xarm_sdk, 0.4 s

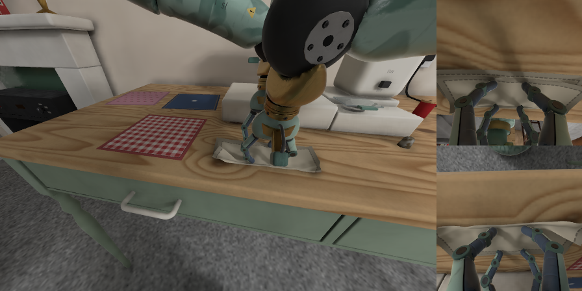R 321 -20 10, 24 1 -97, -4 100 0, 27, tips 0 -19 96, 0 19 96. L 376 -17 10, -22 -1 -97, 4 -100 0, 27, tips 0 20 96, 0 -19 96. Camera 125 17 167, 81 16 -56, 20 -98 0
right.set_servo_cartesian([321.4, -19.8, 10.3, 179.8, 14.1, -177.7])
right.set_gripper_position(279)
right.move_thumb(0.0, -19.5, 96.2)
right.move_index(0.0, 18.7, 96.4)
left.set_servo_cartesian([376.3, -16.6, 10.0, -179.9, 12.9, 2.5])
left.set_gripper_position(279)
left.move_thumb(0.0, 19.5, 95.9)
left.move_index(0.0, -18.7, 96.2)

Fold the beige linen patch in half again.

right.set_servo_cartesian([321.6, -20.2, 8.2, 179.9, 14.0, -177.7])
right.set_gripper_position(187)
right.move_thumb(0.0, -14.4, 96.2)
right.move_index(0.0, 14.7, 96.5)
left.set_servo_cartesian([376.3, -16.5, 7.8, -179.9, 13.0, 2.5])
left.set_gripper_position(0)
left.move_thumb(0.0, 6.8, 92.9)
left.move_index(0.0, -1.4, 91.3)
